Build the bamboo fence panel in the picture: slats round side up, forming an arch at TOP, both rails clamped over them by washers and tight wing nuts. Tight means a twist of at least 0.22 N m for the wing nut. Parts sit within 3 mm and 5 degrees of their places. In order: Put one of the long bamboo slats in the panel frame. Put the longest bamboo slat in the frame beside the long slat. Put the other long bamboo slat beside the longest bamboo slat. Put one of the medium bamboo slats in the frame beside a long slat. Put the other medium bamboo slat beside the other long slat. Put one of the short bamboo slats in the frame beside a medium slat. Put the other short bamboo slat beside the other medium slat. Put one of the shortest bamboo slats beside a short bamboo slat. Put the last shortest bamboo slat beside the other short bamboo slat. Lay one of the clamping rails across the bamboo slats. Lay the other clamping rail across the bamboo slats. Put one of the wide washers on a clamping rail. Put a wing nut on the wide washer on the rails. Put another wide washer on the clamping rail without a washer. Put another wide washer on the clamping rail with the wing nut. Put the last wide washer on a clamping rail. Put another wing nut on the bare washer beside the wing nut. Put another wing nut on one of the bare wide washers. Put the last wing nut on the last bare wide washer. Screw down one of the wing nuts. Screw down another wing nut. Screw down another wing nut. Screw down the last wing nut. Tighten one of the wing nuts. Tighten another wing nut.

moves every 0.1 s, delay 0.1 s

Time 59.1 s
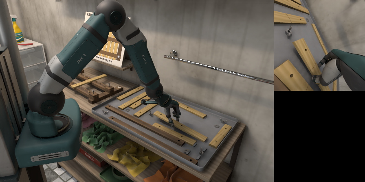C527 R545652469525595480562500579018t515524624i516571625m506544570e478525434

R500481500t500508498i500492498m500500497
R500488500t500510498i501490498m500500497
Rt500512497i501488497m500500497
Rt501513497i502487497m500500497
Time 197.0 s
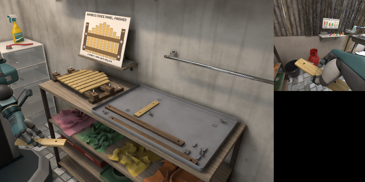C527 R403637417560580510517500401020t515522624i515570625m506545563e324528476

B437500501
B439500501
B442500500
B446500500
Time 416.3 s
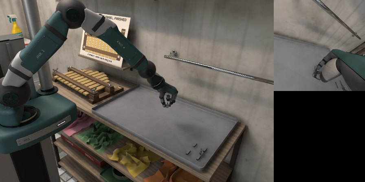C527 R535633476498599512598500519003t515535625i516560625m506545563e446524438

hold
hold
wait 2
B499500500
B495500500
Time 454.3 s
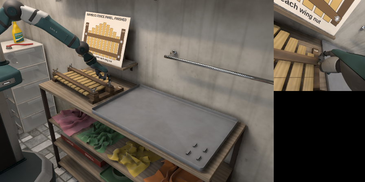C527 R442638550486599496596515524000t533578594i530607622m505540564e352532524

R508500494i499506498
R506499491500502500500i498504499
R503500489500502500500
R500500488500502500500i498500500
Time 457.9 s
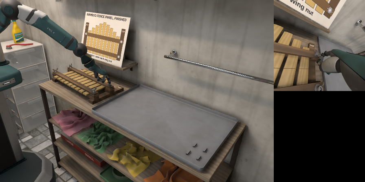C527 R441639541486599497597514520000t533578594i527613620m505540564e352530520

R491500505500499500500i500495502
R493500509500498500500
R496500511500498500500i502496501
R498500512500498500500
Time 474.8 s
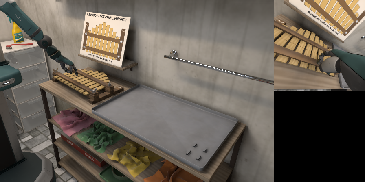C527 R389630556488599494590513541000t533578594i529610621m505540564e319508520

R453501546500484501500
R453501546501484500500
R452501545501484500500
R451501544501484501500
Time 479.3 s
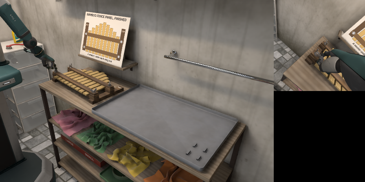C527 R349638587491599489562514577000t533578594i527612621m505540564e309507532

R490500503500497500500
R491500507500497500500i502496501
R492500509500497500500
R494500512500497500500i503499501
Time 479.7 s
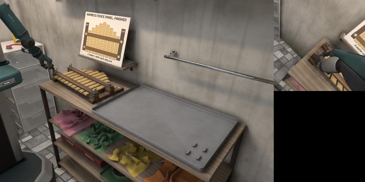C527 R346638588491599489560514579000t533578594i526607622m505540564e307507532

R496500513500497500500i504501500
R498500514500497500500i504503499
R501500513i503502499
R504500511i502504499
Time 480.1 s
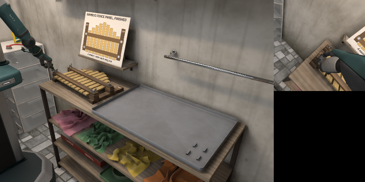C527 R344638593492599488557514581000t533578594i528604623m505540564e308508534

R506500510
R508500507500501500500i501506498
R509499504
R510499500500502500500i499505498
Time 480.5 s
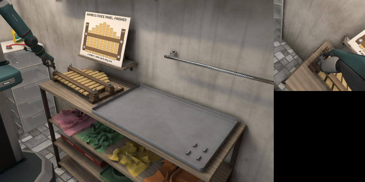C527 R346638596492599488557515581000t533578594i530606623m505540564e309509536

R510500497500503500500i499506498
R509500494500503500500i498506498
R508500491500503500500
R506500489500503500500i497503499
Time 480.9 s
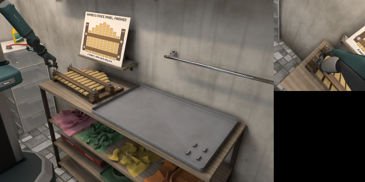C527 R349638596491599488559515580000t533578594i531610621m505540564e310509536

R504500487501503500500i497502499
R501500486
R499500486500502500500i497499500
R497500488
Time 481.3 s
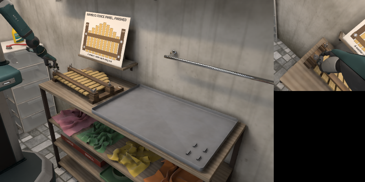C527 R351638592491599489562514577000t533578594i530616619m505540564e310508534

R494501489i498497501
R492500492i499496502
R491500495500499500500i499495502
R491500500500498500500i500494502
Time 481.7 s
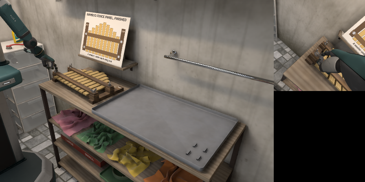C527 R349638588491599489563514577000t533578594i528616618m505540564e309507532

R492500504500497500500i501493503
R494500504i501492504
Ri502494503
Ri502494502
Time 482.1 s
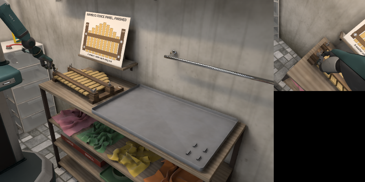C527 R347638588491599489561514578000t533578594i526612620m505540564e308507532

Ri503496501
hold
Ri503499500
Ri503500500
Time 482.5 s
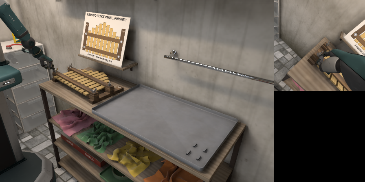C527 R346638588491599489561514578000t533578594i528606623m505540564e308507532

R498500501500499500500i502501500
R495500503500498500500
R493500507500497500500i502502499
R494500510500497500500
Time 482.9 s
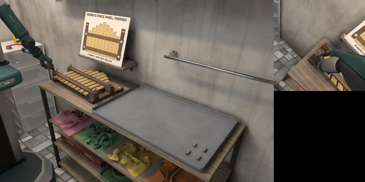C527 R346638588491599489560514579000t533578594i529607623m505540564e308507532

R496500513500497500500
R498500514500497500500i503503499
R501499514i502504498
R504499511i501505498
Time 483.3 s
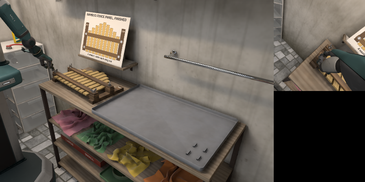C527 R344638593492599488557514581000t533578594i529606623m505540564e308508534

R506500510i501506498
R508500507
R509500504500501500500i500505498
R510500499500503500500i499504499
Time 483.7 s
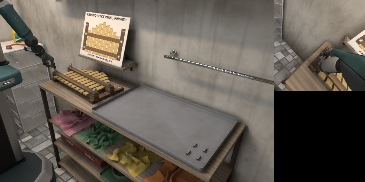C527 R346638597492599488556514581000t533578594i531610621m505540564e309509537

R510500496i498502499
R508500493500503500500i497499500
R507500491500503500500i498497501
R505500489500503500500i499497501
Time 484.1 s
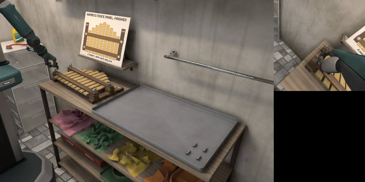C527 R350638596491599488559515580000t533578594i530613620m505540564e311509537

R503500488500502500500
R500500488500502500500
R498500488
R496500489500501500500
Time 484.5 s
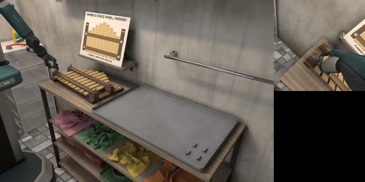C527 R351638591491599489562515577000t533578594i529610621m505540564e311509534

R494500490
R493500493
R491500496500499500500
R490500499500498500500
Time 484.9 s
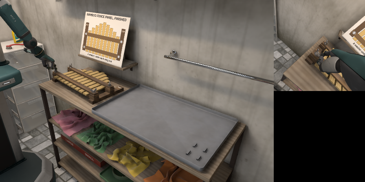C527 R349638588491599489563514577000t533578594i529611621m505540564e309508532

R490500502500497500500
R491500505500497500500i501497502
R491500508500496500500i502496502
R493500511500496500500i502496502
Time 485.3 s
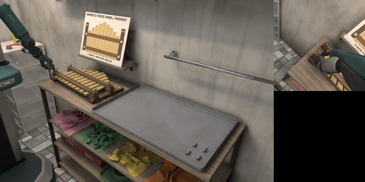C527 R346638588491599489560514578000t533578594i527612620m505540564e308507532

R495500513500497500500
R497500515500497500500i504499500
R500500515i503500500
R503500513
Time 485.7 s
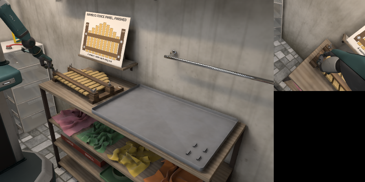C527 R344638592492599488557514581000t533578594i528606623m505540564e308508534

R505500510i502505498
R507500508i502507497
R509500505500501500500i501507497
R510500501500502500500
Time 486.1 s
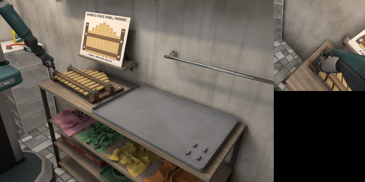C527 R346639596492599488556515581000t533578594i530605623m505540564e309509537

R510500497500503500500i499505498
R509500495501503500500
R508500492500503500500i498504499
R507500489500503500500
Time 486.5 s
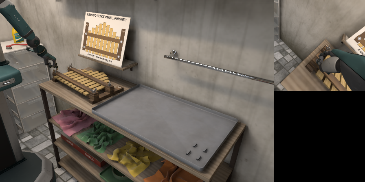C527 R349639596491599489559514579000t533578594i532610621m505540564e311510537

R505500487500503500500i497501500
R502500487i496500500
R499500487500502500500
R497500487i496497501
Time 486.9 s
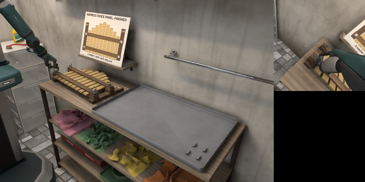C527 R351639593491599489561514578000t533578594i531614620m505540564e311509535

R495500488
R493500491i498495502
R491500494500499500500
R490500498500498500500i500495502
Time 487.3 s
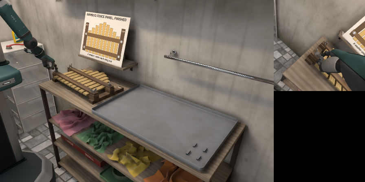C527 R349639588491599489563514577000t533578594i527614619m505540564e310508533

R490500502500497500500i501495502
R492500506500497500500i501494502
R493500508500497500500i502494502
R495500506i502496502
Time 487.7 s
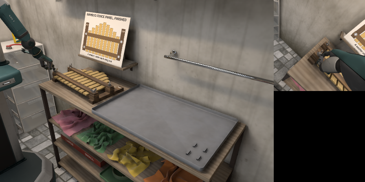C527 R346639588491599489560514579000t533578594i526610621m505540564e308507532

Ri503497501
R499498499500500500500
R499495497i504500500
R500489497500501500500i503501500
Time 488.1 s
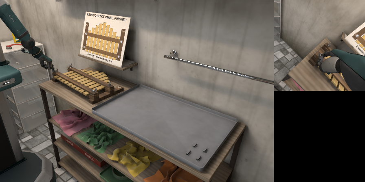C527 R345639589491599489559514579000t533578594i526606623m505540564e308507533

R501484498i501503499
R501480500i500503499
R501481500i499503499
R500488500
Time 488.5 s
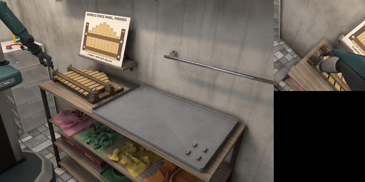C527 R345634588491599489560514579000t533578594i530607622m505540564e304505528

hold
hold
R508501512
R517501525500499500500
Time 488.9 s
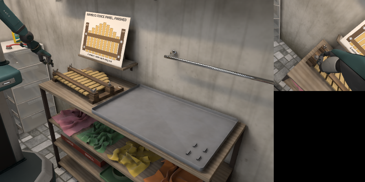C527 R345630588491599489560514579000t533578594i529610622m505540564e303504525

R527501539
R531501545
R530502543
R526502536
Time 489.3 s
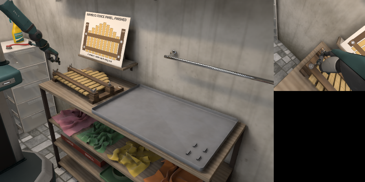C527 R355630602491599488559515579000t533578594i529610622m505540564e310509535

R520502527
R515502519
R508501510
hold
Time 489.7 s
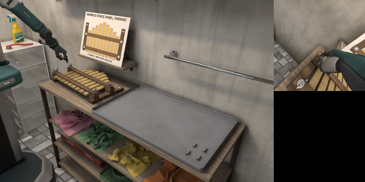C527 R364631614491599488559515579000t533578594i529610622m505540564e316514544

hold
hold
R500507500500499499500
R500513500
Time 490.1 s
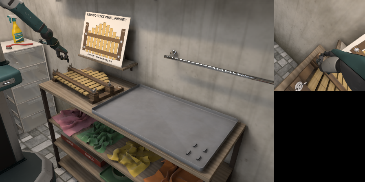C527 R364631615491599489559514579000t533578594i529610622m505540564e316515544

R499515500
R500512500
R502508504
R504504509
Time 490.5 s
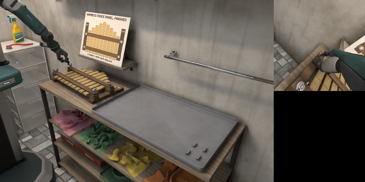C527 R364636615492599489559514580000t533578594i529610622m505540564e318517547

R507502509
R509500506
R510499502500501500500
R510500499500502500500
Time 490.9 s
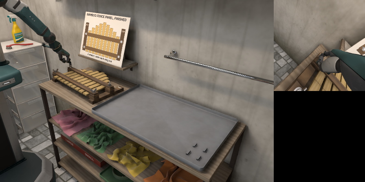C527 R366638618492599488559514580000t533578594i529610622m505540564e320519549

R510500496
R510500493501502500500i499502499
R507500490501503500500
R505500487500503500500i498502499
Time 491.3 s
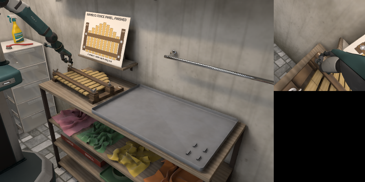C527 R370638618492599489560514579000t533578594i530609622m505540564e321520549

R503500486500502500500
R500500486500502500500i497499501
R497500487i497498501
R495500488
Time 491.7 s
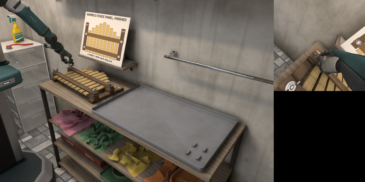C527 R371638613492599489563513577000t533578594i530614620m505540564e321518547

R493500490i498495502
R491500493500499500500i499494502
R490499498
R490500501500498500500i501495502
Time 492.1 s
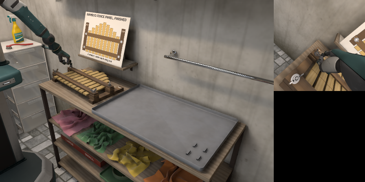C527 R369638609492599490563513576000t533578594i527612620m505540564e320516545

R490500505500498500500
R490500508500497500500i502497501
R492500511500497500500i503498501
R495500512500497500500
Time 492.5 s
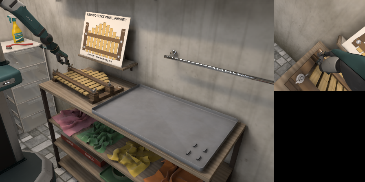C527 R366638610492599490561513578000t533578594i526608622m505540564e318516545

R497500513i504501500
R499500514500498500500i504501499
R502500513i503502499
R505500511
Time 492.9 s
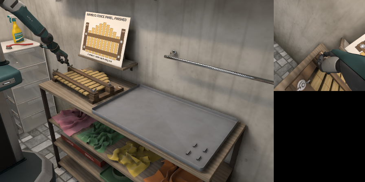C527 R364638614492599489559513580000t533578594i528605623m505540564e319517547

R507500509500500500500i501505499
R508500506i501506498
R509500503500501500500i500506498
R510500499500502500500
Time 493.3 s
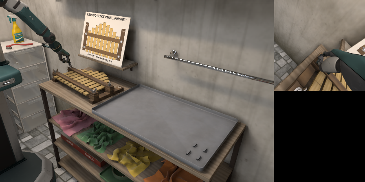C527 R367638619492599489558514580000t533578594i530605623m505540564e320519549

R510500496500503500500i499506498
R510499493i498506497
R508499490500502500500i498506498
R505500488500503500500i497503498
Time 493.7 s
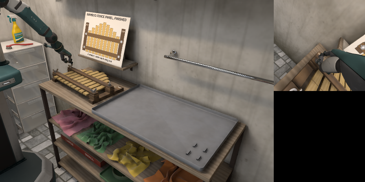C527 R370638618492599489560514579000t533578594i531611621m505540564e322520549

R503500487i497501500
R501500486500502500500
R498500486i497500500
R495500488500501500500i498498501
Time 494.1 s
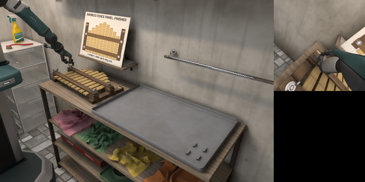C527 R371638613492599489562514577000t533578594i530616619m505540564e322518547

R493500491i498497501
R492500493500500500500i499496502
R490500496500499500500i499495502
R490500500500498500500i500494503
